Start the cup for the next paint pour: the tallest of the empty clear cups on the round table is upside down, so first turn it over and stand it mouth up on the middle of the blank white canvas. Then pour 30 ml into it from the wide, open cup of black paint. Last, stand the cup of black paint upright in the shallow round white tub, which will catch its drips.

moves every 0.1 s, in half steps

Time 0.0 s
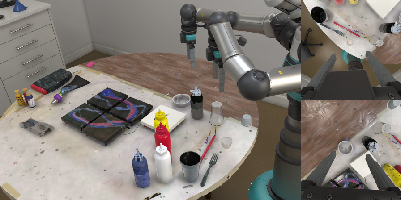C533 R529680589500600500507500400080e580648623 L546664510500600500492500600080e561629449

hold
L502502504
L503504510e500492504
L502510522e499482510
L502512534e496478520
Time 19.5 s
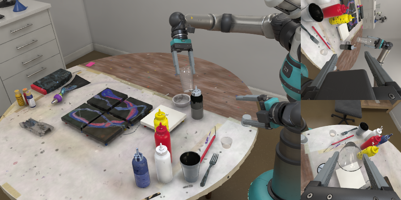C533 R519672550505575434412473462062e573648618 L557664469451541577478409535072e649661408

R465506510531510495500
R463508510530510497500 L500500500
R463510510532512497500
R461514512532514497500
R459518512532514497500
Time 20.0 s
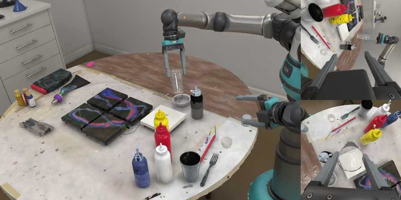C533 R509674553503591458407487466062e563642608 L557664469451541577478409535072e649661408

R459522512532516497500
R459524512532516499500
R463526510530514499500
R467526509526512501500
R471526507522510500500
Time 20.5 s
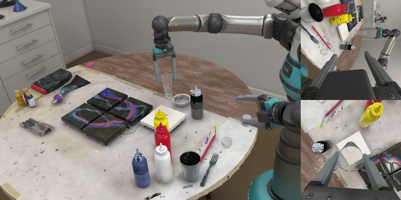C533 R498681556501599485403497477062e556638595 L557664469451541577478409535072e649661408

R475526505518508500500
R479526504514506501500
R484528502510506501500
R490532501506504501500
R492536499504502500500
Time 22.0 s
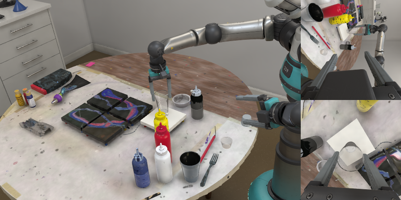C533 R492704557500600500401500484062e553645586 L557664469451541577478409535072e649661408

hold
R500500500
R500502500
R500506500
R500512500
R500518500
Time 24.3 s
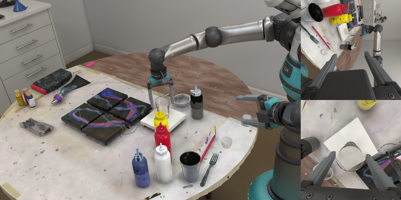C533 R492711556500600500401500484080e553649585 L557664469451541577478409535072e649661408

R500490500
R500488502
R500482502
R500478500
R500474498
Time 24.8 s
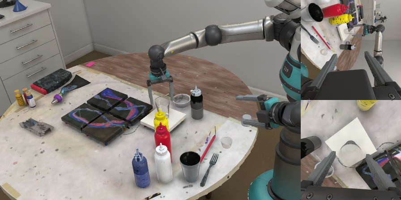C533 R492707557500600500401500484080e553647586 L557664469451541577478409535072e649661408

R500474498
R500474498
R502472496498502500500
R509468493496504500500
R515468488492506499500
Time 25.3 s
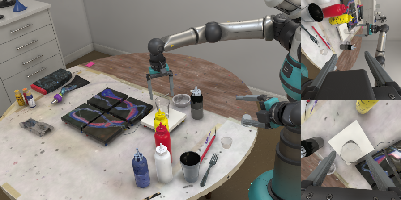C533 R493700556500600499401500485080e553644587 L557664469451541577478409534072e649661408

R524468478486510499500
R534468467480514498500
R542468460476518498500
R547472455472520499500
R545478450472520499500
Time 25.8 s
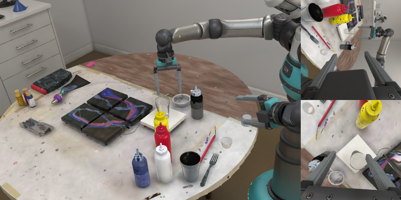C533 R502691547499598480400499499080e557645597 L557664469451541577478409534072e649661409

R544486448472518499500
R540496442472518499500
R536504439472518501500
R535512435472518503500
R537518429471520505500e522528522
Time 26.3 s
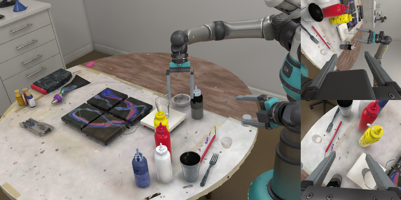C533 R513690531492590456401500516080e563651605 L557664469451541577478409534072e649661408

R536522427473520505500
R534524427473518507500
R528526428473518507500
R523526430475516507500
R517524429477514506500
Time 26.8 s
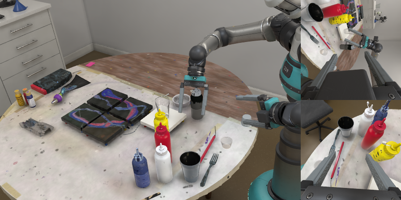C533 R521697511478576439406499533080e567661606 L557664469451541577478409535072e649661408

R511524433479512506500
R504526438483510506500
R502528444485508507500
R499532448487508507500
R499536454487508505500
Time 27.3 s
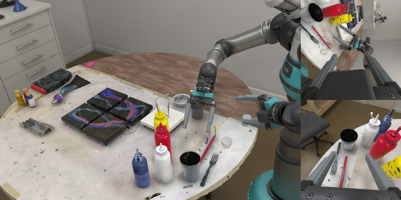C533 R522704495468564431409500542080e568672599 L557664469451541577478409535072e649661408

R496536457489506505500
R492534461491506505500
R492530465493506505500
R493528467494504503500
R493524471494502503500
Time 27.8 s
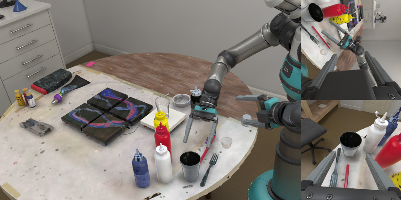C533 R521713484462557427411500546080e570682590 L557664469451541577478409535072e649661408

R492522477496502504500
R494518481498502502500
R495514485498502502500
R495510489
R497506494
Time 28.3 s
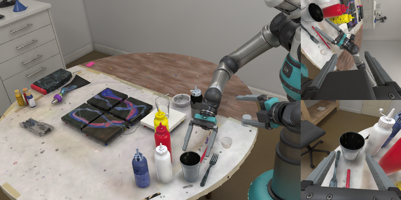C533 R519718480460555426412500548080e571686585 L557664469451541577478409535072e649661408

hold
hold
hold
R498502496
R495506491
R491510485
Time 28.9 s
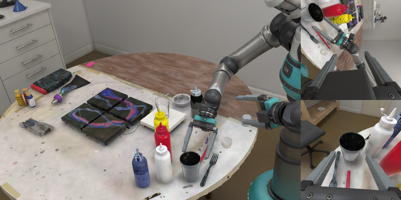C533 R518719478460555426412500548080e571686584 L557664469451541577478409534072e649661408

R488514481
R487516474
R485518472
R483520470e490498465
R483522470e492496465
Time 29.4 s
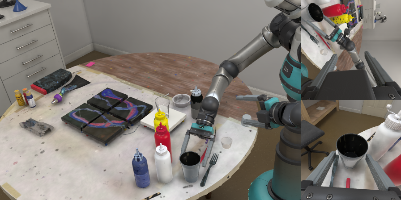C533 R515723471460555426412500548080e569686576 L557664469451541577478409535072e649661408

R485520472e493498467
R488518477e497500472
R491514485e498500480
R495506491e499500488
R498504498e498500496
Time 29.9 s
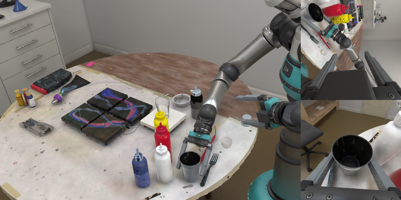C533 R512727466460555426412500548080e568686569 L557664469451541577478409535072e649661409

R500500498
hold
hold
R500500500500500500495
hold
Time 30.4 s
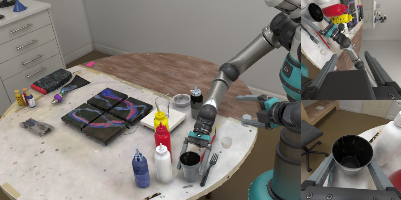C533 R512727466460555426412500548075e568686569 L557664469451541577478409534072e649661409

R500500500500500500495
hold
R500500500500500500495
hold
R500500500500500500495
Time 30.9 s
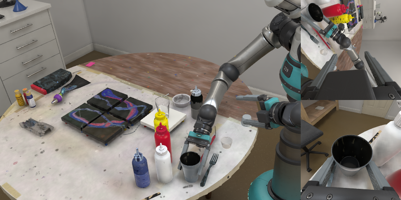C533 R512727466460555426412500548066e568686569 L557664469451541577478409535072e649661409

hold
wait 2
R500498500500500500495
R500496500500500500504
R500490500
R500486500
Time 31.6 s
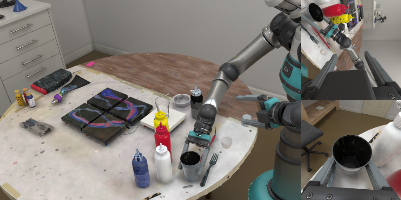C533 R512726466460555426412500548064e567686569 L557664469451541577478409535072e649661409

R502482500
R504478500
R504472502
R504470504
R503468506
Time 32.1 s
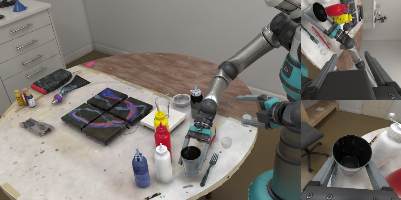C533 R513720466460555427412500548064e567685571 L557664469451541577478409534072e649661409

R503464506
R503462506
R505462511
R504460519
R505456525
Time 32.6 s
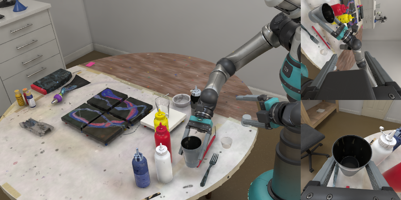C533 R514710469460555426412500548064e565682575 L557664469451541577478409534072e649661409

R507454531
R508452537
R507454547e495474548
R507456553e499472552
R504456557e502472555
